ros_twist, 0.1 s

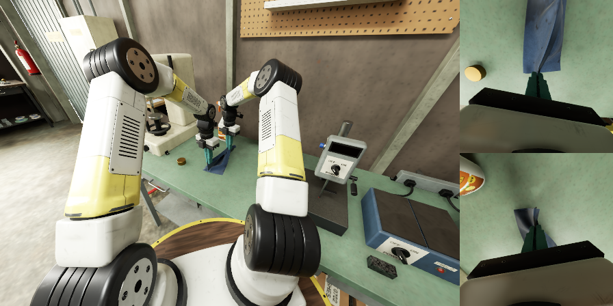R 699 -211 73, 0 0 -100, -78 -62 -1, 3. L 599 -78 73, 0 0 -100, -78 -62 0, 3. Camera -49 -23 569, 79 -20 -57, -25 -97 0

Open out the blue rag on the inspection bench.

right_twist: {linear: {x: -0.025, y: -0.026, z: -0.088}, angular: {x: 0.00, y: 0.00, z: 0.00}}
right_gripper: {position: 0.004}
left_twist: {linear: {x: 0.013, y: -0.036, z: 0.072}, angular: {x: 0.00, y: 0.00, z: 0.00}}
left_gripper: {position: 0.006}
